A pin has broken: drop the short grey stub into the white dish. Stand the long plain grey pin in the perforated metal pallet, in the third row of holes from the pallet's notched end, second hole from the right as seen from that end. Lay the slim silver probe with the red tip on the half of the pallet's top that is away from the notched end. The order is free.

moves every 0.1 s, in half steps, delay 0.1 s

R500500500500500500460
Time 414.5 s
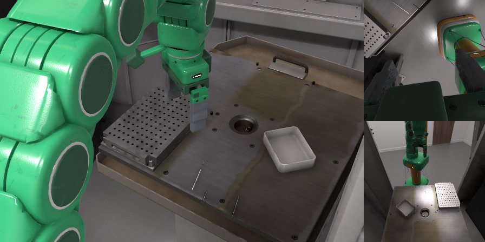C542 R499636407501600501544500410094e476549346

R500504500500498500460
R502514502500494500460
R505534505500490500460
R507554509500482500500
R512574513500476500500
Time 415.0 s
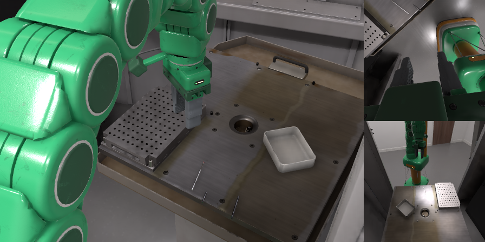C542 R500642408500600500549500413034e477551348

R514588512500472500500
R514594512500470500500
R514594514502470500500
R512594515502470500500
R512594513500470500500
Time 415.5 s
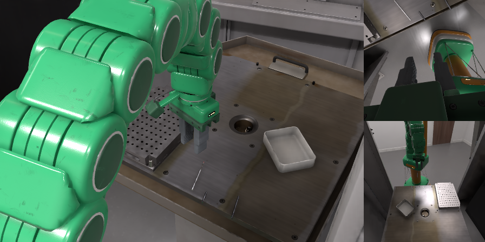C542 R504666412500600500570500429030e485561357

R514594516500470500500
R514596514500470500500
R516594516502470500500
R514592514502470500500
R512586513502474500500
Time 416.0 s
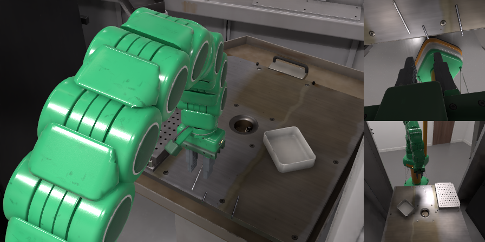C542 R508692416500600500587500451030e494576369

R509576509502478500500
R507554507502484500500
R504534503500490500500
R502520502
hold
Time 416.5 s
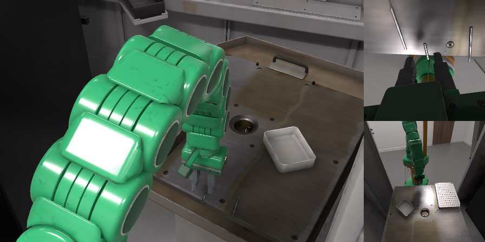C542 R510707418500600499594500466030e499588377

R500502500
hold
hold
R500502500502500500485
R502508500
R502514500500498500500
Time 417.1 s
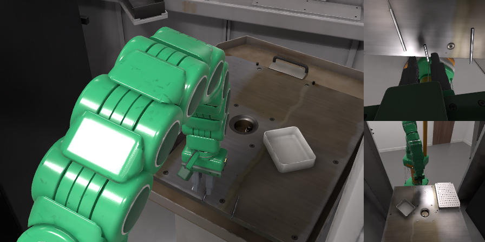C542 R510709418500600500594500466015e499588377

R502522498e511516507
R502528498e511520507
R502526498
R502518498
R502510498
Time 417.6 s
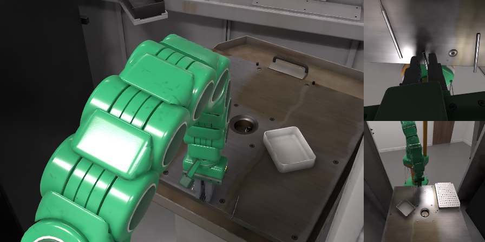C542 R510715418500600500594500466015e502593379

R502506498
hold
R500500500500498500485
hold
hold
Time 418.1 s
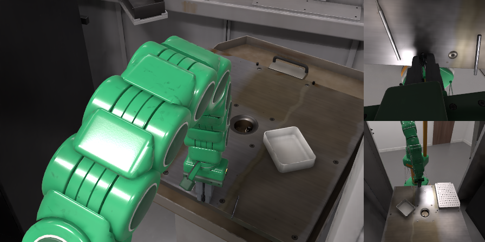C542 R511716417500600500594500467004e502594380

hold
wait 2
R502492502
R507482505
R522474515
R541470525
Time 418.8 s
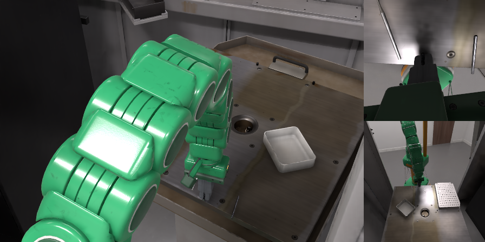C542 R512714418500600500594500467004e502593379

R561472539
R572476547
R581478554
R585482554
R587484554
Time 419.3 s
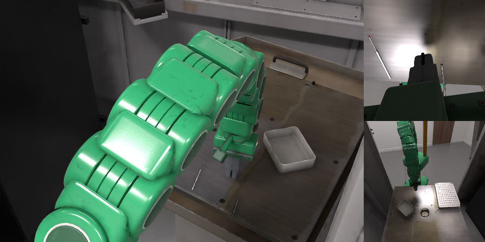C542 R530706430499600500595501467004e512594382

R587486554
R588488556
R588492556
R585500554
R583504552501502496500
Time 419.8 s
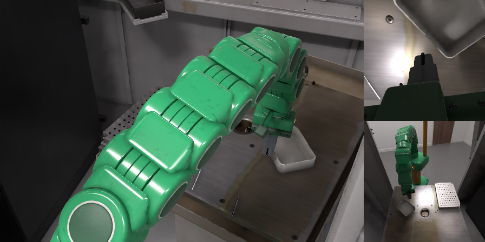C542 R554702445498600500595501468004e522603393

R568518546
R549534534
R531544520
R513548508
R502536504
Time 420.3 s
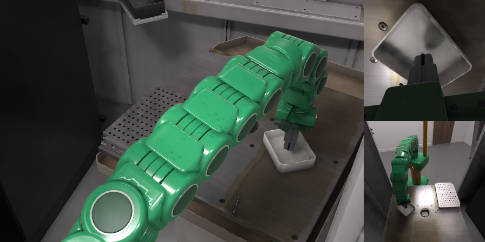C542 R568709454500600500594500467004e528619403

R500524502
R500514500
hold
hold
hold
R500500500500498500527
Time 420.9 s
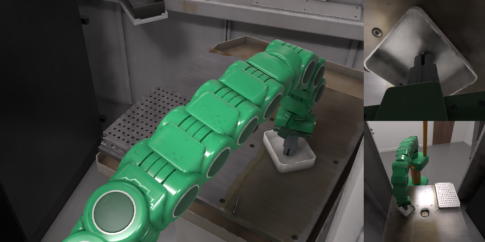C542 R568714454500600500594500467004e529623404

hold
hold
hold
hold
hold
R498488500
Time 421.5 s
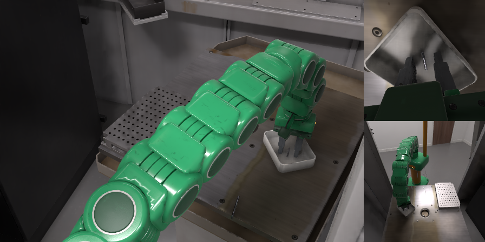C542 R568714454500600500595500468031e529623404

R498474500
R492460497
R479452493
R456454485
R437464478
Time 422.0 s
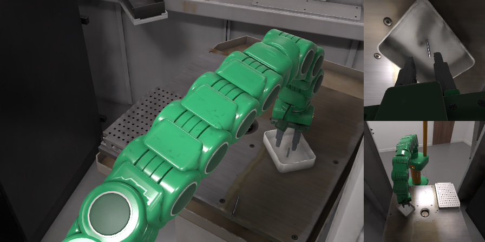C542 R564705453500600501595500468031e527616402

R418482470
R407494465
R399502464
R399504464
R401506464
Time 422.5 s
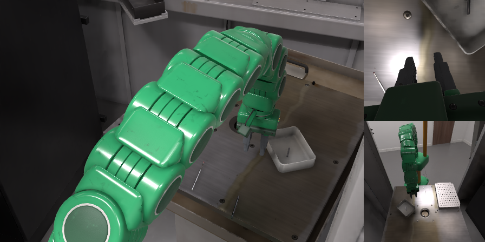C542 R540703445501600501595499467031e516601394

R401510464
R401510462
R403508466
R413512468
R428510475
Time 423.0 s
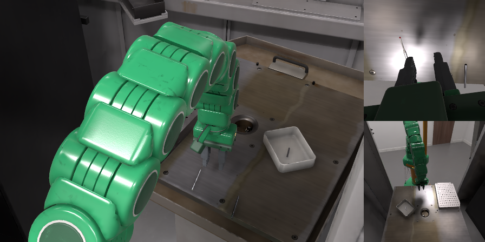C542 R514706435501600501594499467031e501593388

R451508482
R473508491
R487508496
R496506499
hold
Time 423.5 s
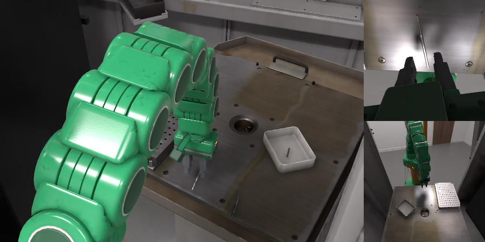C542 R505708432500600500594500467031e494591387

hold
hold
R500506500500498500485
R500514500
R502524500500500500500
R502528500500502500500
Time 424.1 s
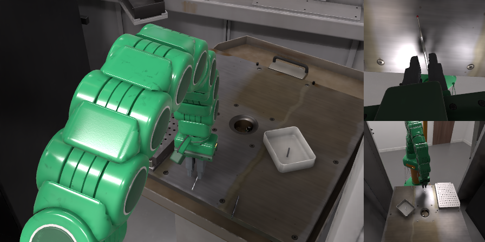C542 R505711432500600500595500468016e494593388

R502524500
R502516500
R500508500
R500504502
R500502502500500500485
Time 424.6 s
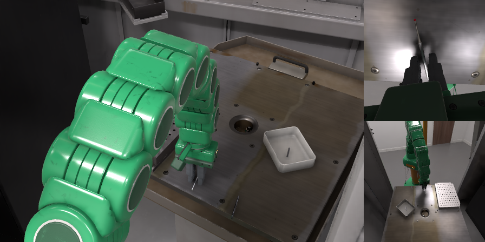C542 R506716432500600500594500467016e495597390

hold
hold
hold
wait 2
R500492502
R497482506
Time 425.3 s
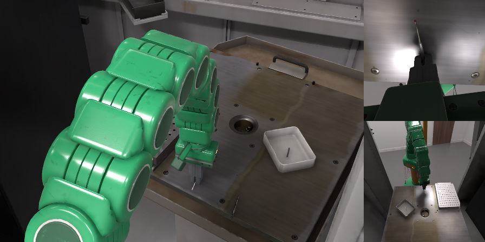C542 R506716432500600500594500467004e495597391

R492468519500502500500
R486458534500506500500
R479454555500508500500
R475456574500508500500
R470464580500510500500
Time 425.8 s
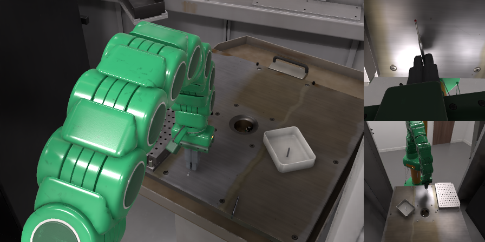C542 R503707440500600500593500464005e491593393

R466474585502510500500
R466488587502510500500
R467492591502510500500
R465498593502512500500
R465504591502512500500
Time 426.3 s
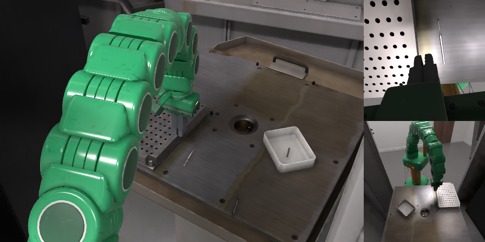C542 R494700463500600499590500455004e482597407

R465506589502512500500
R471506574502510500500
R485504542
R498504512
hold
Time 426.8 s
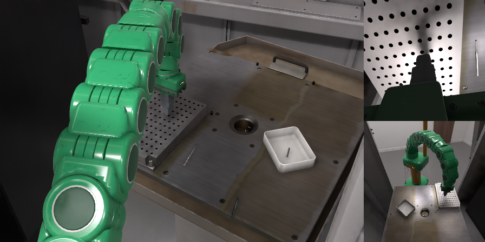C542 R486701482500600499585500448000e476609420

hold
R503498492500500500530
R508498481500498500500
R518496464500494500500
R527496444500492500500
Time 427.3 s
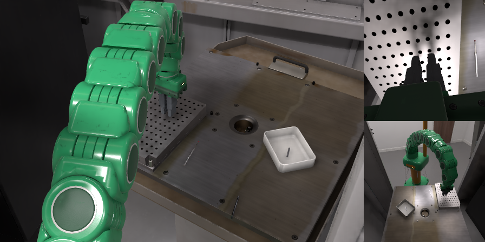C542 R487701481500600500586500448019e477608419

R535500425500490500500
R540500414498490500500
R540506416498490500500
R537516425498490500500
R527528442498492500500
